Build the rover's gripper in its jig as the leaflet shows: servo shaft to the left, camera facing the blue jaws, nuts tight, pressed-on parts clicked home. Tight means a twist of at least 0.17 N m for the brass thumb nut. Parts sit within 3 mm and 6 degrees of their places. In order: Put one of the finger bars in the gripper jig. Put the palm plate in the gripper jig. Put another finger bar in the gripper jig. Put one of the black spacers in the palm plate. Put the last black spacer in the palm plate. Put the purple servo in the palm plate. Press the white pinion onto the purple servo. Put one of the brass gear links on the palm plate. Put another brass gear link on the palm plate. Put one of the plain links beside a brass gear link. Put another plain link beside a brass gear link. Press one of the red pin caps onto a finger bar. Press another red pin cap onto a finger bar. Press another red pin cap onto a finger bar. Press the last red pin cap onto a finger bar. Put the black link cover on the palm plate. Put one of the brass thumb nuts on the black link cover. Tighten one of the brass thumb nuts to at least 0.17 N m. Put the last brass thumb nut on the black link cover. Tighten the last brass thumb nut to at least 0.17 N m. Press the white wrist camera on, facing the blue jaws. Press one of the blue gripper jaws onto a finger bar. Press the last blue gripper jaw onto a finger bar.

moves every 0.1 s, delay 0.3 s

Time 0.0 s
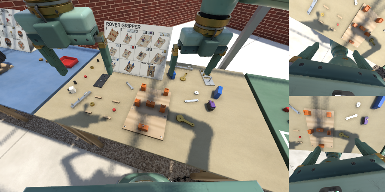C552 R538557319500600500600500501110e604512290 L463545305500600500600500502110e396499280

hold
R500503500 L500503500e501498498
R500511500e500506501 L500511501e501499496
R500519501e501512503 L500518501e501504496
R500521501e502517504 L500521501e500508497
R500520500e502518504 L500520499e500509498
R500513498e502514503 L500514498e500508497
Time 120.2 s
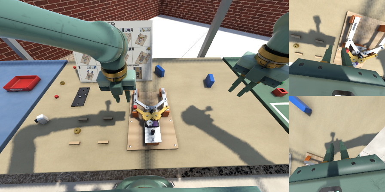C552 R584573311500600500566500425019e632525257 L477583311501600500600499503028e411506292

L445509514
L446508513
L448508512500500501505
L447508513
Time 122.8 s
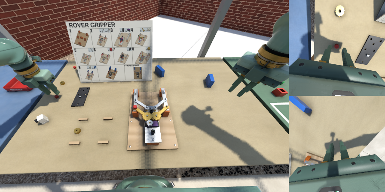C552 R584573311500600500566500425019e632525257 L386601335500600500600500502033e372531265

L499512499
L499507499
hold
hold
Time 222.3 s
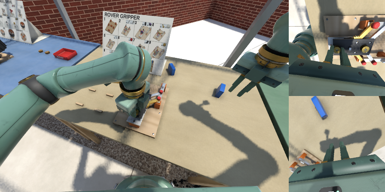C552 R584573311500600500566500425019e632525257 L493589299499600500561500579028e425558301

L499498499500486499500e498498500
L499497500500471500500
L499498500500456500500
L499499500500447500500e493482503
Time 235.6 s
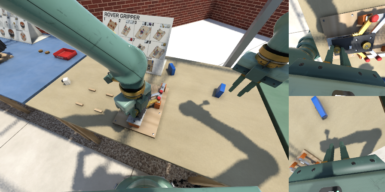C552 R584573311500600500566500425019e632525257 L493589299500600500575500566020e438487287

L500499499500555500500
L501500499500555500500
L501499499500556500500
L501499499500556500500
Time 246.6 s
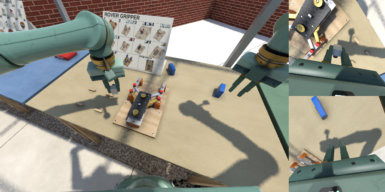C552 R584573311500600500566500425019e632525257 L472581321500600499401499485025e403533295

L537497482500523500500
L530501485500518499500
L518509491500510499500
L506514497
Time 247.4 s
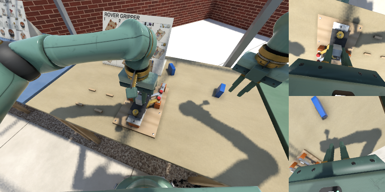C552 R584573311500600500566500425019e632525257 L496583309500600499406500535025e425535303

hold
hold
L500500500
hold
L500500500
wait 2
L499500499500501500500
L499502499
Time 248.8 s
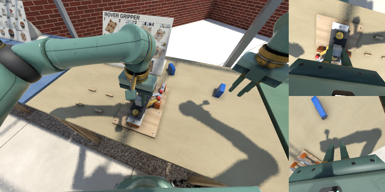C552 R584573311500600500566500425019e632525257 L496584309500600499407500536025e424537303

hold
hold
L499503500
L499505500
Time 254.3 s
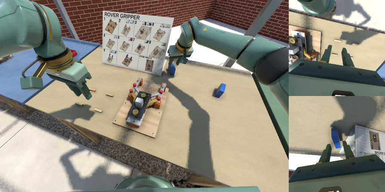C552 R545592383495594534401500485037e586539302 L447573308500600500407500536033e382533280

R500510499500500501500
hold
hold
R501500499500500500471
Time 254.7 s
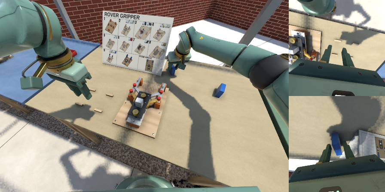C552 R545601383495594534401500484037e585544302 L447573308500600500407500536033e382533280

hold
hold
hold
R500498499
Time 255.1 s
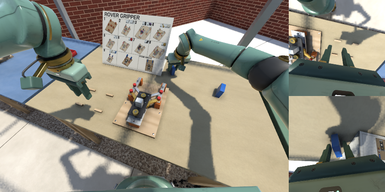C552 R545602383494594534401499484023e586545302 L447573308500600500407500536033e382533280

R499491499
R499483500
R499481500
R500486498
R500492499
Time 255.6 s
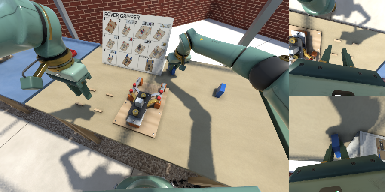C552 R545601382494594534401499484019e586544302 L447573308500600500407500536033e382533280

hold
hold
R500499499
R499497497500501500500
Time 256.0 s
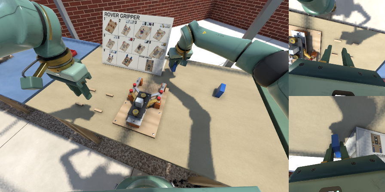C552 R545595382494594534401499484019e586541302 L447573308500600500407500536033e382533280

R494490487500504500500
R489483474500508500500
R484480463500512500500
R481482456499515500500
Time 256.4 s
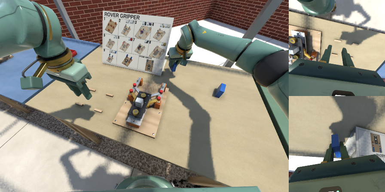C552 R544594382494594534401499484019e586541302 L447573308500600500407500536033e382533280

R480483452499517500500
R480484451499516500500
R480484452499516500500
R480485454499515500500
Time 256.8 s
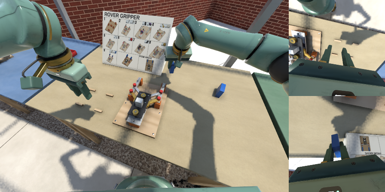C552 R537586365501594535400499504019e593534300 L447573308500600500407500536033e382533280

R483489460499513500500
R486495467499511500500
R492505480499507500500
R497512493
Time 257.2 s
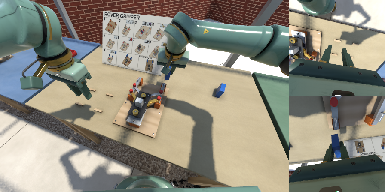C552 R529580348507594534403499524019e591530300 L447573308500600500407500536033e382533280

R499510498
hold
hold
hold
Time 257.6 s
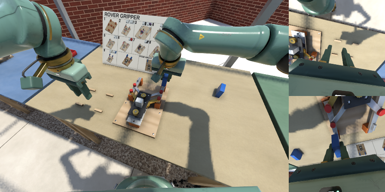C552 R525582339511594532406499535019e589529301 L447573308500600500407500536033e382533280

R500501501
R500502502
R499504501
R499506500
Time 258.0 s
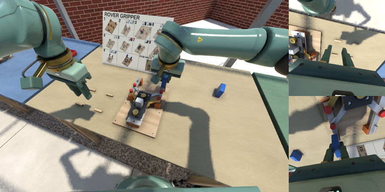C552 R525583338511594532406499535019e589530301 L447573308500600500407500536033e382533280

R500508500501501500500
R500508500
R500505499500500500500
hold
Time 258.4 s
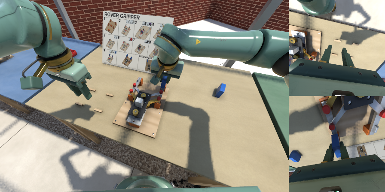C552 R525585339511594532406499534019e588531302 L447573308500600500407500536033e382533280

hold
R500502500
R500504500
R501505500
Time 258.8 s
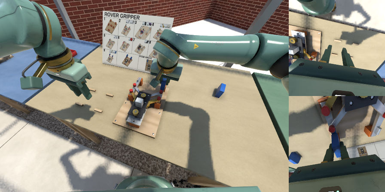C552 R525587339511594532406499535019e588533302 L447573308500600500407500536033e382533280

R501506500
hold
hold
R501504500
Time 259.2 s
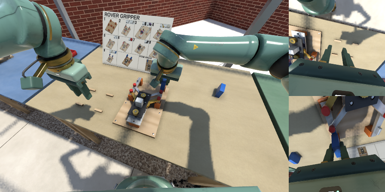C552 R525587339511594533406499535019e588533302 L447573308500600500407500536033e382533280

R501501501
R501498501
R501496500
R500496500
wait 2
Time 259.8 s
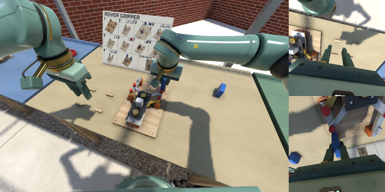C552 R525587339511594532406499535019e588533302 L447573308500600500407500536033e382533280

hold
R500500500
R500502500500500500514
R500502500500500500508
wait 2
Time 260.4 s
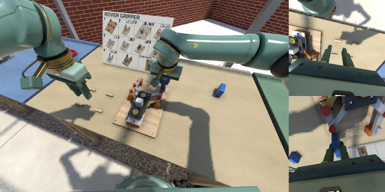C552 R525587339511594532406499535019e588533302 L447573308500600500407500536033e382533280

hold
hold
R500490500
R500478500
R499468499
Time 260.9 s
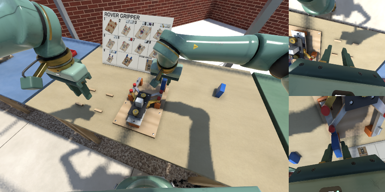C552 R525587339511594532406499535027e588533302 L447573308500600500407500536033e382533280

R502464499500500500504
R518474498498502501500
R535488498495504502500
R545500499494504502500
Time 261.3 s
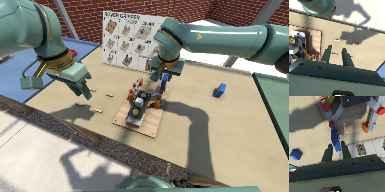C552 R524579340511594533406499535027e588528301 L447573308500600500407500536033e382533280

R548508499494504502500
R549512498494505502500
R549512498494505502505
R549512497494505502500
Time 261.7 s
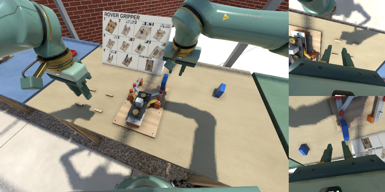C552 R537573339510596527408499539031e598525296 L447573308500600500407500536033e382533280

R549513497494505502500
R548513498494505503500
R547513499494505503500
R548512499494505503500
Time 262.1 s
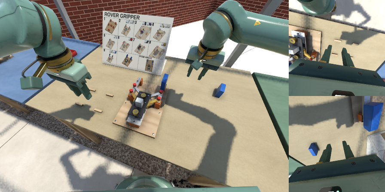C552 R559578338508598517411499545036e613529286 L447573308500600500407500536033e382533280

R549513498494505503504
R547513498495505503500
R540513498496504502500
R528514498497503501500
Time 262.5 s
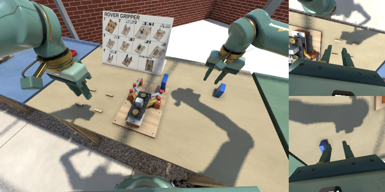C552 R583585337503600506415499553036e624533274 L447573308500600500407500536033e382533280

R515514499
R507508500499501500500
R502502499
R500500499500500500503
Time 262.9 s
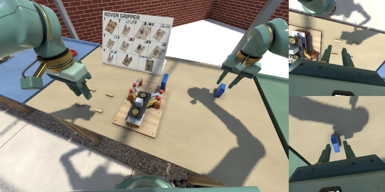C552 R597590337500600501418500557040e627535270 L447573308500600500407500536033e382533280

hold
hold
R499499500500500500494
hold
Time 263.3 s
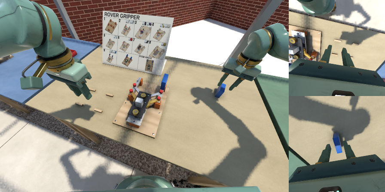C552 R599593336500600500418500558040e627536270 L447573308500600500407500536033e382533280

hold
hold
R501510500
R501520500501499500500
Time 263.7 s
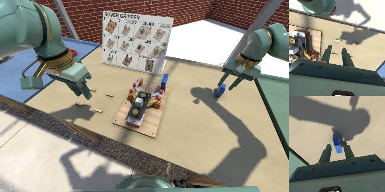C552 R599593337500600500418500558037e627536270 L447573308500600500407500536033e382533280

R500522499501498500500
R500518499
R499510499
hold
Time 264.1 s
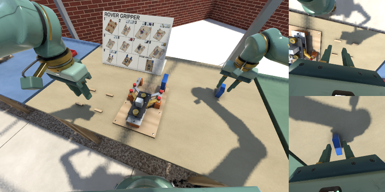C552 R599597337500600500418500557037e627538270 L447573308500600500407500536033e382533280

R500500499
R501500499500500500471
hold
R500499500
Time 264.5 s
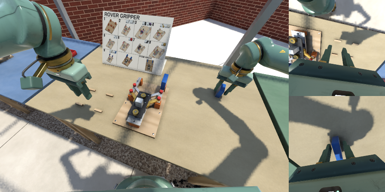C552 R599602337500600500417500556037e627540270 L447573308500600500407500536033e382533280

hold
R499498500
R499491500
R499483500
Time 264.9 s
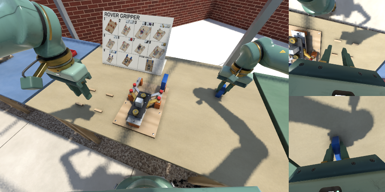C552 R599602337500600500417500556019e627540270 L447573308500600500407500536033e382533280

R500482500
R500485500
R500492500
hold
